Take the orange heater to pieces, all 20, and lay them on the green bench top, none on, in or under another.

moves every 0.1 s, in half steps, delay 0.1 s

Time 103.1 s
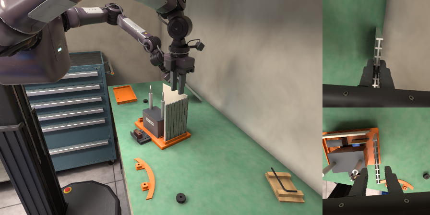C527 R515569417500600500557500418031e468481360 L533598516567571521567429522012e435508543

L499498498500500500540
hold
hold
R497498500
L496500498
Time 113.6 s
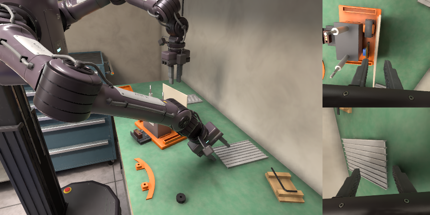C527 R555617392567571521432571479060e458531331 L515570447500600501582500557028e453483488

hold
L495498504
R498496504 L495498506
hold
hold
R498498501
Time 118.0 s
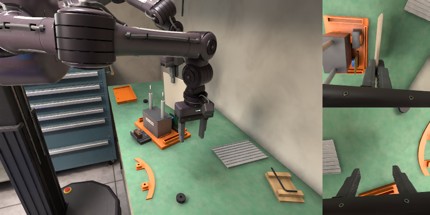C527 R525595382500600500405500469060e467510339 L515574465511599506584488553004e449480507

L501506626513508480500
R497496500500500500472 L502510623513510480500e466510582
R496482501500498500500e504486509 L502512623512510479500e461520586
R493464508500494500500e503466510 L502514623512508479500e456542595
R485440526500476500500e504444515 L500516624511508477500e448566601
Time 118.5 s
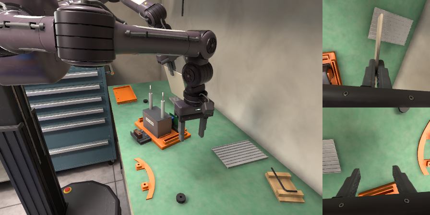C527 R525592382500600500405500468060e466506339 L517577499531594515584465542004e437484532

R473422545500454500500e502426523 L498520626511508477500e441560588
R462420563499434498500e499414536 L500522624511508477500e436552575
R456428575500420500500e497408550 L501522619511510477500e433552564
R452440580498412501500e497420557 L501526619509508478500e428558558
R452450580498410501500e499444553 L503530615509508478500e432554546
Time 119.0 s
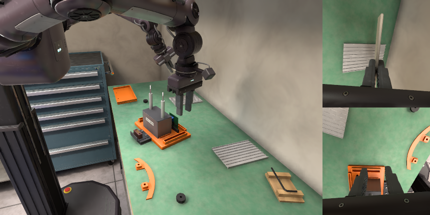C527 R516573398500600500437500422032e465483348 L518584533552583520577444531004e418500554

R452462580500410500500e502462550 L504538609509508478500e441554534
R455470581501410502500e502470550 L503542598507508480500e454544522
R458478574501418502500e504476552 L501536569505506484500
R462484563501428502500e502480546 L501528539504504489500
R471494541502450499500 L502520513
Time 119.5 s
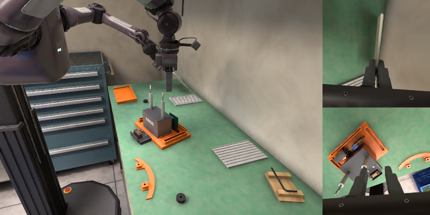C527 R504565421500600499515499401032e465475360 L518595559566572521569431522004e406510560

R483502520502472499500 L501514502500500497540
R492504506501486502500 L501506494500500497540
L499500496500500497540
L498498497500500500540
R497498500 L499498498500500500539
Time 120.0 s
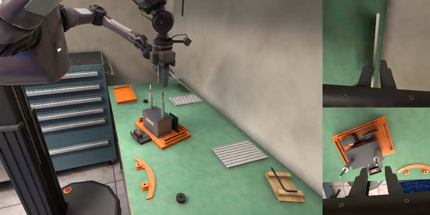C527 R502565425499600500535500406032e465474363 L519599561567571522567429522028e407511559

L499496498
hold
L498496497
L496498495
L491508494
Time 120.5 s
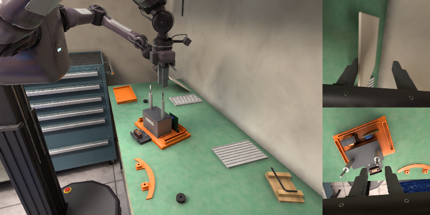C527 R502565425499600500534500406032e465474363 L519599561567571522567429522060e407511559

L482522493
L474534492
L473542490e497524500
L474546489e496530501
L477546489
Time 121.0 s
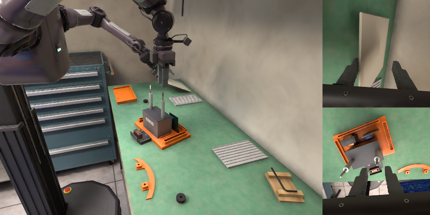C527 R502565425499600500534500406032e465474363 L514608559567571522567429522060e405516560

L480542493
L481538491
L474522489
L470504490
R498498497 L470496490
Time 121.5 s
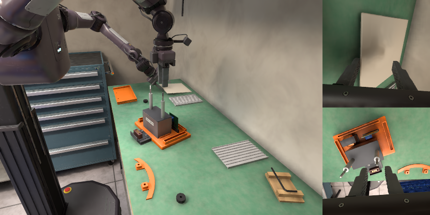C527 R502565425499600500534500406032e465474363 L508617557567571522567429522060e403519560

L474496489
L485498494
hold
hold
hold
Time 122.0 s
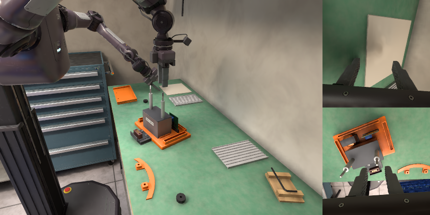C527 R502565425499600500534500406032e465474363 L504617556567571522567429522060e401518561

hold
hold
R496500495 L499496496
R498500494
hold
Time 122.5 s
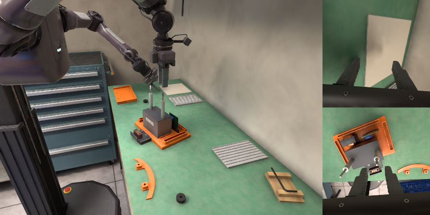C527 R502565425499600500534500406032e465474362 L504617555567571522567429522060e401518561

hold
hold
R496510498 L494484495498500504500
R498524497 L487468492497500510500
R498534497 L469454488494500522500
R498536497 L451448481488500534500
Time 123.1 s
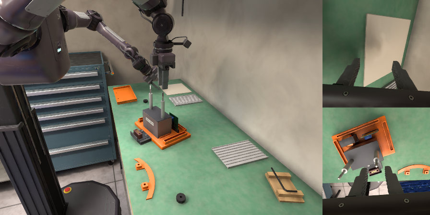C527 R502568425499600500534500406032e466477362 L502613555563575520571434523060e397516562

R496542495 L439450478487500542500
R498546497500500497500 L433456477486500548500
R499546498 L432460476484500549500e530474493
R499542498 L432462476486500548500e538472491
R499536496 L435464479486500545500
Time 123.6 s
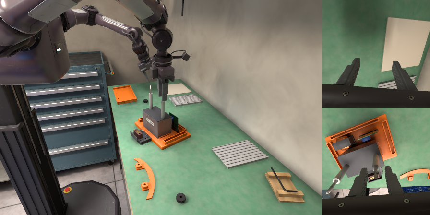C527 R502581425500600500534500406032e469483363 L485601549528595509591470529060e399509562

R498530497 L440468480487498542500
R497520500 L455478483491498532500
R496514498500500500476 L472486489494500519500
R498506497 L485492494
L495496496498500504500
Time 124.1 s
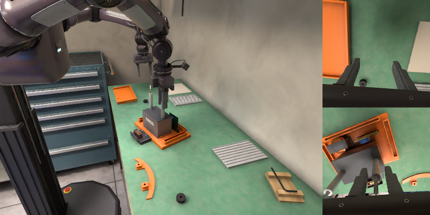C527 R502587425500600500534500406032e471486364 L474595546501600500595499531060e403506560

hold
hold
hold
R499498498
R499488498
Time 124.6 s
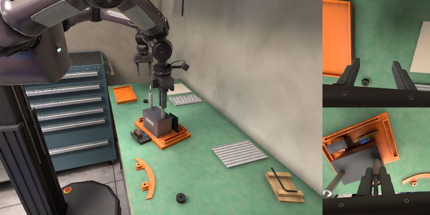C527 R502587425500600500534500406013e471486364 L474595545500600499595501531060e404506560

R499474498
R498454497e490474500
R498436497e484466499
R498428497e484466499
R499424498e483466500
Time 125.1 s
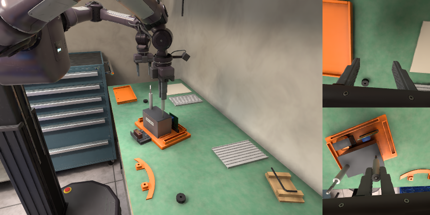C527 R501574425500600500534500406013e467478362 L474595545500600499595501531060e404506560

R499424498
R498428497
R498440497
R499454498
R499476498
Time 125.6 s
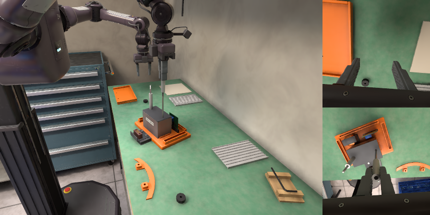C527 R502557425500600500534500406013e463471362 L474595545500600499595501531060e404506560

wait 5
R498500497
hold
hold
hold
R502494486500504500500 L500492483502500499472
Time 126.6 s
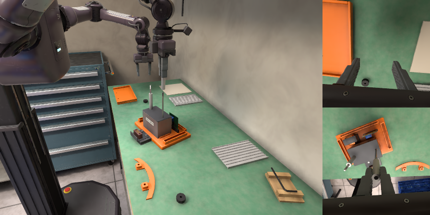C527 R502556425500600500534500406013e462470362 L474595545500600499595501531060e404506560

R507496472500508500500 L503486460e521488492
R513516450500514500500 L509476431e532470486
R519540431500520500500 L514468408e546462478
R525558419503524500500 L516464394e553462474
R525570417502524499500 L517462388498498501500e559460466
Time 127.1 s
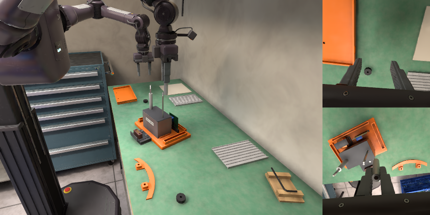C527 R506562413500600500522500402013e462475352 L476589529500600500595500531039e412499556

R522576419500524500500 L514462388e562460459
R521576425500522500500 L513464390e563460454
R522580426499522498500 L515464389e566458444
R521582427499522498500e509558468 L515462386500498500500e565460437
R520584430500522500500e508576467 L515464386e560458430
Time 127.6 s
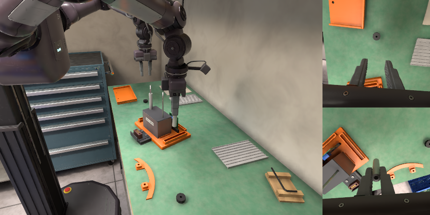C527 R513584392500600500500500400013e463488342 L481580499500600500595500532032e429487543

R520588433502520499500e507570475 L517464388e556462424
R517588443500516497500e505564484 L515464389e553472424
R512580456499514498500e507560492 L515466389e546466414
R506560471499510498500 L513468390499498498500e539468409
R502540486 L515468392e536480411
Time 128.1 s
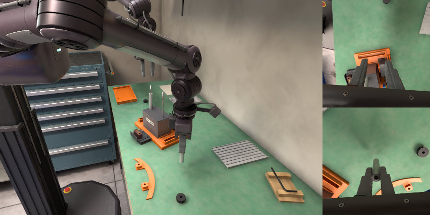C527 R518607376499600500483500401013e464504336 L486570467500600501594500533032e441477520

R499524496500502500500 L513470400
R498516501500502500519 L510478413498500501500e525492419
L508488440e515492439
L504494465
L500498487
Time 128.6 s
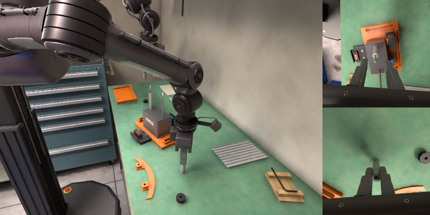C527 R518613374500600500482500402020e465506337 L489565444499600500594501534032e447474502

R498498504 L497500500
hold
hold
hold
hold
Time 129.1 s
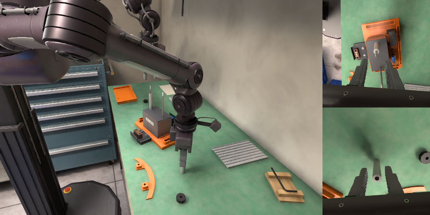C527 R518613375500600500482500402032e465506337 L489565443499600500594501534032e447474502

hold
hold
R496496505 L498500504
L498500507
R498496504
L497500502
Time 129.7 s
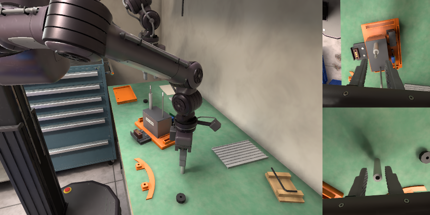C527 R518612375500600500482500402032e465506337 L489565444499600500594501534032e447475503

hold
hold
R497490500 L497510502
R496480501 L497530502499498498500
R497464502 L497550502
R498450501 L497564502
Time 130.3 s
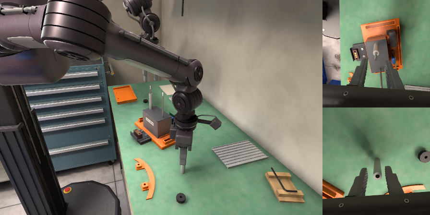C527 R518610375500600500482500402032e464504336 L489570443500600500594500535032e449478503

R498452501 L497568500
R497466502 L498564501e516532485
R497480502 L498550501
L497532502
L495514504
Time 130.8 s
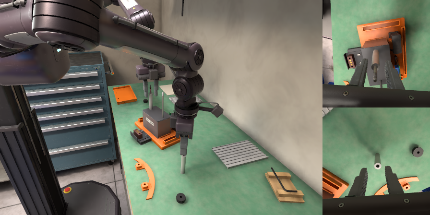C527 R518601375500600500482500402032e463501335 L489586443500600500594500535032e452486501

L497504502
hold
L497498500502500499476
hold
L497498502
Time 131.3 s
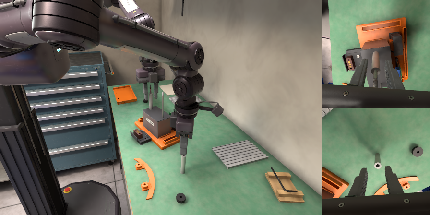C527 R518601375500600500482500402032e463501335 L489587443500600500594500535032e452486501

hold
hold
hold
hold
L497490502
L497480502
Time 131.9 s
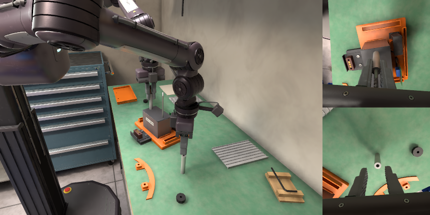C527 R518601375500600500482500402032e463501335 L489587443500600500594500535013e452486501

L498460501
L498442501
L497428502
L497424502
L497424502e481462494
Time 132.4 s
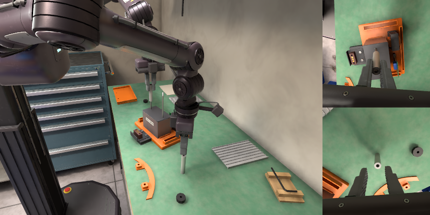C527 R518601375500600500482500402032e463501335 L489573443501600500594499535013e449478503

L498426501e480462493
L498436501e480462490
L497450502e479462485
L497470502e486476488
Le494492492
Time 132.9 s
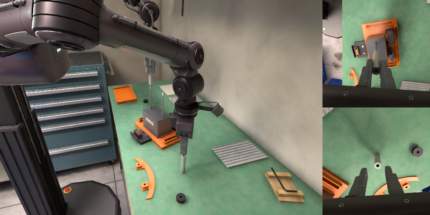C527 R518601375500600500482500402032e463501335 L489556444500600500594499535013e443468501

L498498501
hold
L497498502
L493496510
L488494521
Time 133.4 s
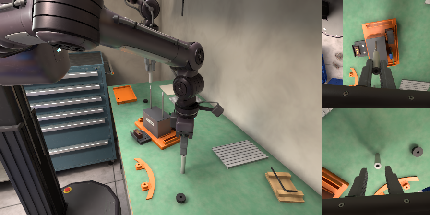C527 R518601375500600500482500402032e463501335 L489556444500600500594500535013e442468502

R497488502 L481508541
R495472506500502500540 L473532565
R489450523500508500540 L468554578498500501500
R484432542500516500540 L467566584e488528568
R475424561500522500540 L466574582e486528562
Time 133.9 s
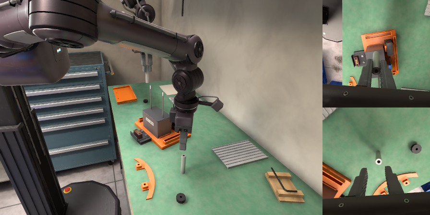C527 R517593379500600500477500403032e462498335 L484564458500600500594500535013e439472518

R470424574500528500540e509456533 L464576579
R466430582500532500540e510440547 L467578577
R464436586500534500500e510440554 L469582575500502500500
R462442590498536501500e511448559 L471586571e489560556
R463448595500538500500e512458563 L471586569e488574558
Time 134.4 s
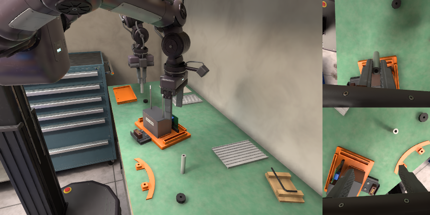C527 R509574400501600500450500413086e464483346 L475586480500600500594501534013e435483534

R463454597501538502500e508460568 L474588562e486578552
R461456596501538502500e503456575 L476586552e487580542
R464468589500536500500e505468571 L483570537e488572531
R465480581500534500500e509488563 L490548520e491556519
R474498556501524502500 L496530508e501536504
